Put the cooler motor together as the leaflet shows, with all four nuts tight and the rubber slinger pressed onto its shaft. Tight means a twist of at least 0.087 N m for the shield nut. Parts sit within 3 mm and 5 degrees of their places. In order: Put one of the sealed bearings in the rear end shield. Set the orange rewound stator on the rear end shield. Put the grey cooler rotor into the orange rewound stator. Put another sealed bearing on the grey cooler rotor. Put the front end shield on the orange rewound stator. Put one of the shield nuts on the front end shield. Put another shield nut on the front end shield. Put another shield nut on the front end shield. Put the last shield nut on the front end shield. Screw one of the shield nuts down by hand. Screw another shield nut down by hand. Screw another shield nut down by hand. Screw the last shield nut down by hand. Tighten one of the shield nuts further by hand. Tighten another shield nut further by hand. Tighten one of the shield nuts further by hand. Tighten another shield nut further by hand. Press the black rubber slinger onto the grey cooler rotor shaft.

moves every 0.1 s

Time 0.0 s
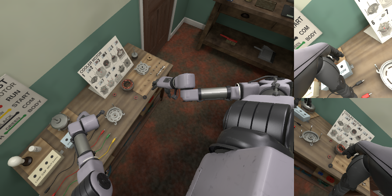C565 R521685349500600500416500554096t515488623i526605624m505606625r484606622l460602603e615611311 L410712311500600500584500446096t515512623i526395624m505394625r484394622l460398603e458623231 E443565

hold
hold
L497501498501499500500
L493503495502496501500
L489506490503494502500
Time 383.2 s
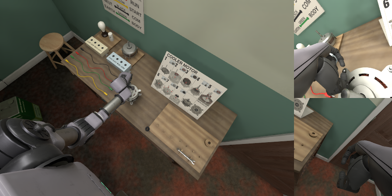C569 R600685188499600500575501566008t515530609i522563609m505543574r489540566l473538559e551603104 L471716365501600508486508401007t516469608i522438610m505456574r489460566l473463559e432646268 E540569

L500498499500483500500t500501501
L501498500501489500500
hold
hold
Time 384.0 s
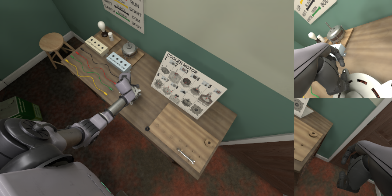C569 R600684188499600500575501566008t515530609i522563609m505543574r489540566l473538559e551603104 L471715365499600508512509401008t516470608i522438610m505456574r489460566l473463559e437646267 E540569

L499502500499484500500
L500502500500484500500
L500503499500485500500
L500503499500490501500
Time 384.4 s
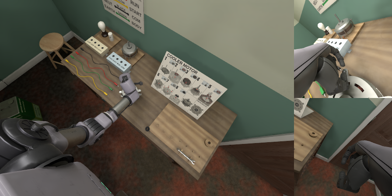C569 R600685188499600500575501566008t515530609i522563609m505543574r489540566l473538559e551603104 L471716365498600508533508406007t516469608i522438610m505456574r489460566l473463559e442646269 E540569

Lt500500501
L499502499t500499501i500502500
Lt500496501i500505500
L499502499500500500500
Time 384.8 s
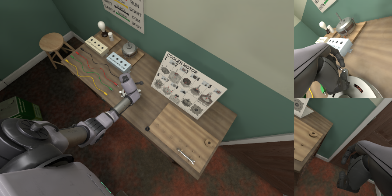C569 R600685188499600500575501566008t515530609i522563609m505543574r489540566l473538559e551603104 L470716365497600508535508407003t516467608i522441610m505456574r489460566l473463559e443646269 E540569

Lt500497501i500505500
Lt500502501i500505500
Li500505500
Li500505499
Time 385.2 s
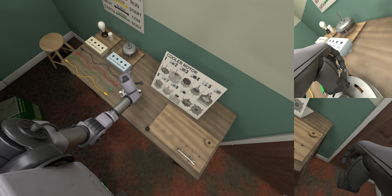C569 R600685188499600500575501566008t515530609i522563609m505543574r489540566l473538559e551603104 L470716365497600508535508407001t516468608i521446610m505456574r489460566l473463559e443646269 E540569

Lt501496499i500504498m500500499
Lt501487495i499510493m500500497r500500497l500500498
Lt503479490i499516488
Lt503479489i499517487m500500497r500500497l500500497
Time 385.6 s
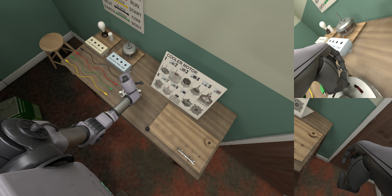C569 R600685188499600500575501566008t515530609i522563609m505543574r489540566l473538559e551603104 L470716365497600508535508407000t515466608i521447609m505456572r489460564l473463558e443646269 E540569

Lm500500497r500500497
L499503499500501501500t504479488i499518486m500500497r500500497l500500498
L499503499500506501500m500500497r500500497l500500498
L499503499500512501500m500500497r500500497l500500498
L499503500500515501500m500500497l500499498
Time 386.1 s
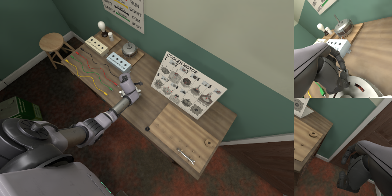C569 R600685188499600500575501566008t515530609i522563609m505543574r489540566l473538559e551603104 L470716365498600508530508405000t515466608i521447609m505456568r489460560l473463555e441646268 E540569

L499503500500515501500m500500497r500499497l500499498
L500503500500515501500m500500497l500499498
L500503500500515500500l500499498
L500503500500515500500m500499498r500499499
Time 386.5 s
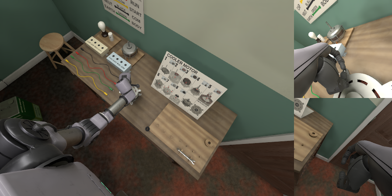C569 R600685188499600500575501566008t515530609i522563609m505543574r489540566l473538559e551603104 L471716366499600508507508401000t517466608i521447609m505456564r488459557l473461552e437646267 E540569

L500503500500514500500l500499499
L500503500500509500500r500498499l500499499
hold
hold
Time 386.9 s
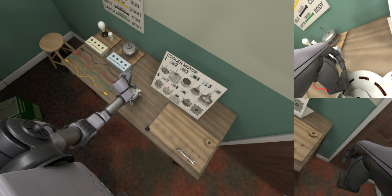C569 R600685188499600500575501566008t515530609i522563609m505543574r489540566l473538559e551603104 L471715366501600508494508401000t516466608i521447609m505455563r488457556l472460551e434646267 E540569

Lt502478489
Lt501484492i499513491m500500502r500501502l500501502
Lt500494497i500501497m500501506r500501505l500501504
Lt499502500i501492500m500503509r500503507l501503506
Lt500503501i501491501m500501508r500501506l501502506
Lm500500506r500501505l500501505
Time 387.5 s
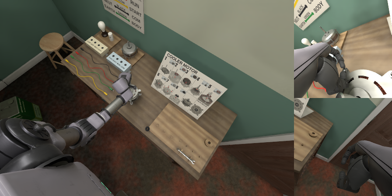C569 R600685188499600500575501566008t515530609i522563609m505543574r489540566l473538559e551603104 L471716366501600508494508401002t516467607i522441609m505458571r489459562l473463557e434646267 E540569

Lt500503502r500501504
Li500499500
L500502500500499500500
L500502499500494500500
